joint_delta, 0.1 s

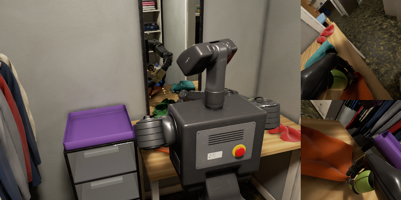R joints 78 10 -91 43 125 -76 -91, 536 -15 849, -2 5 -100, -44 90 5, 2, tips 15 41 122, 20 57 124, 4 58 125, -13 55 122, -28 57 110. L joints 60 1 -87 97 61 -58 -1, 296 -191 829, 0 0 -100, 8 100 0, 0, tips 18 -53 119, 21 -64 128, 4 -45 121, -13 -48 122, -28 -51 109. Torso joints 409. Base. Camera -616 335 1580, 90 -17 -40, -21 -98 -6

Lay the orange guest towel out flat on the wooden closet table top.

R506498504497500490500498t502511496i500493498m500497499r500500500l500499500 L500501500499501500499500t502481489i499528489m500500500r500499500l500500500 B500500500
